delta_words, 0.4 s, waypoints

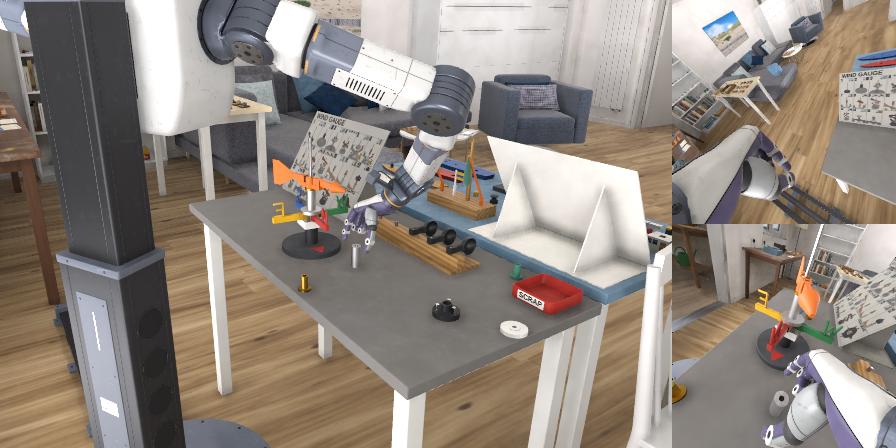R 51 532 1266, -32 93 -20, -53 0 84, 52, tips 15 1 124, 15 93 125, 6 44 75, -10 40 66, -21 39 60. L -520 86 1605, 14 99 -2, -13 0 -99, 0, tips 15 -38 125, 16 -56 126, 6 -44 74, -10 -40 66, -22 -39 59. Base. Camera 598, 0 36 93, 100 0 0

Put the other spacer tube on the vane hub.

R right 2 down 31 away 1 close 24t501517484i501484484m500500500r500501499l499500499 L right 0 open 1t499500500i500500500m500500500r500500499l500500500 B500500500
